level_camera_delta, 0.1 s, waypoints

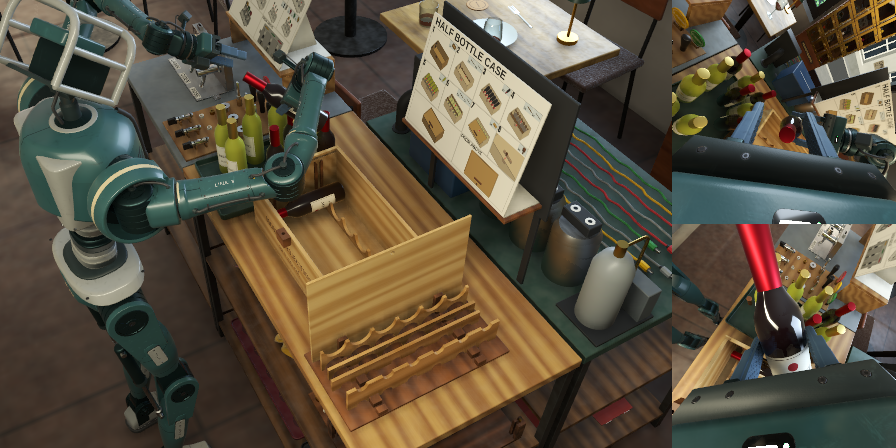R -133 1121 1533, -41 78 47, 37 -33 87, 57. L -260 1032 1587, 79 51 36, 62 -64 -46, 55. Base. Camera 1483, 0 72 70, 100 0 0

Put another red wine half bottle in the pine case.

R535547447513470475490 L537579489527525529500 B500501500
